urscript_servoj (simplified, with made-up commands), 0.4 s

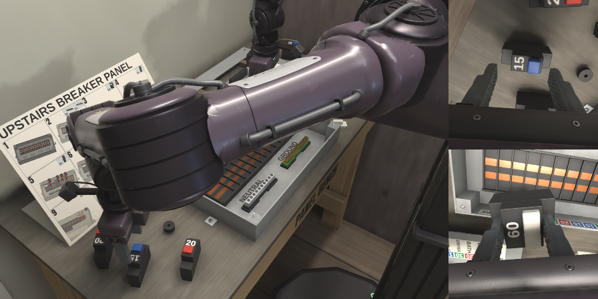R joints 92 48 -110 119 -74 -8 -23, 383 -184 983, 0 -1 -100, -5 100 -1, 44. L joints 94 62 -123 98 -61 -2 -37, 444 353 929, 0 0 -100, 32 -95 0, 60. Torso joints 852. Base. Camera 66 693 1572, 34 -68 -65, -90 -44 -1
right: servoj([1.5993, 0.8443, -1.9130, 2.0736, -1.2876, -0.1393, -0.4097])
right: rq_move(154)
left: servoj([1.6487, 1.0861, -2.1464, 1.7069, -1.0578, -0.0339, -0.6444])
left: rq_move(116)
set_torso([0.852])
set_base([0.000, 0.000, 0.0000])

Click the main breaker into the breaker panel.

right: servoj([1.6144, 0.4320, -1.8992, 1.9269, -1.2716, -0.0750, -0.6652])
right: rq_move(177)
left: servoj([1.6489, 1.0882, -2.1467, 1.7089, -1.0570, -0.0348, -0.6450])
set_base([0.000, 0.000, 0.0002])
